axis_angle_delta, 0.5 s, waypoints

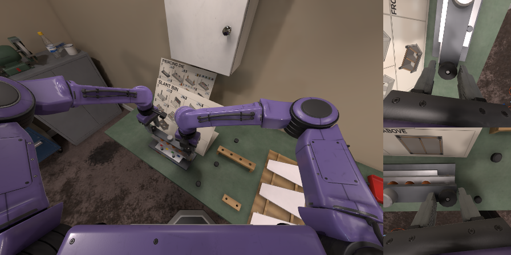R 423 16 134, 0 0 -100, -39 -92 0, 43. L 545 203 133, 0 0 -100, -83 55 0, 43. Base. Head 0 52. Camera 126 0 671, 62 0 -79, 0 -100 0

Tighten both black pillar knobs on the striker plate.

right position: 0.0 -0.1 0.0; rotation: 0.01 -0.28 0.96 0.7; gripper: 0.3
left position: 0.0 0.0 0.0; rotation: -0.06 0.03 1.00 0.8; gripper: 0.3
